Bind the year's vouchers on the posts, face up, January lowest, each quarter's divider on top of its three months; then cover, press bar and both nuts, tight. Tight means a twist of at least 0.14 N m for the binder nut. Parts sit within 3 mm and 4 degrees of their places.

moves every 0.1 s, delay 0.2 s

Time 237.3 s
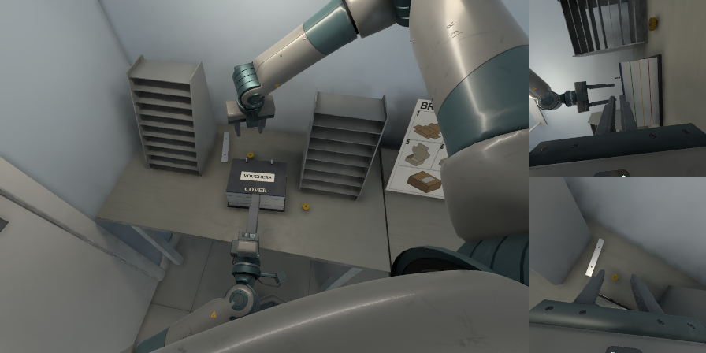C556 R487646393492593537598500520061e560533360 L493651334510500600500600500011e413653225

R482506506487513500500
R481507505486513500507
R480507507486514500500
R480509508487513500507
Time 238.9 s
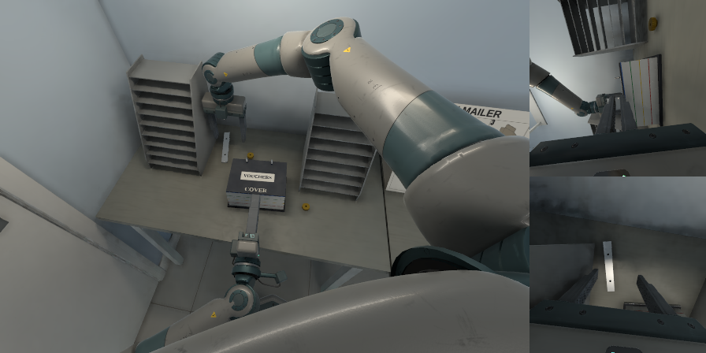C556 R469665403500600500598500482091e532562358 L494651334510500600500600500011e413653225

hold
hold
hold
hold
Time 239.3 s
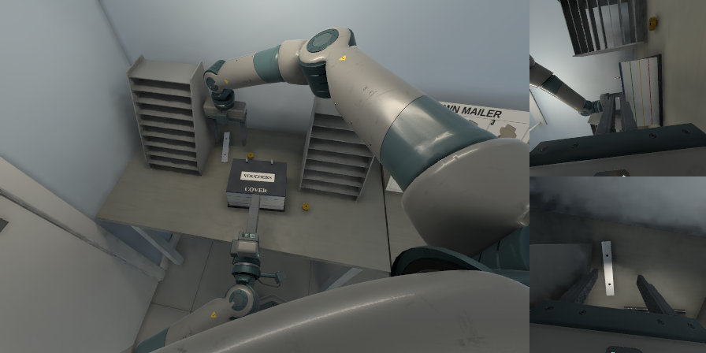C556 R469669403500600500598500482091e531565357 L494651334510500600500600500011e413653225

hold
R500506499
R500514499
R500520499
R500520499
R501515499
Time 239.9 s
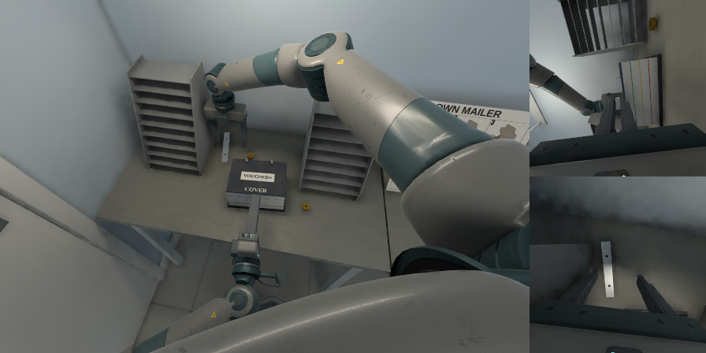C556 R469673403500600500598500482091e531567357 L494651334510500600500600500011e413653225

R501511499
hold
hold
hold
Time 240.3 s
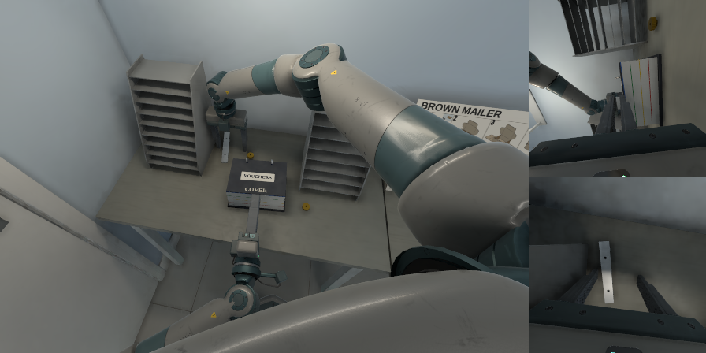C556 R469678403500600500598500482091e529572356 L494651334510500600500600500011e413653225

R500499499500500500485
hold
hold
hold
R501499498500500500484
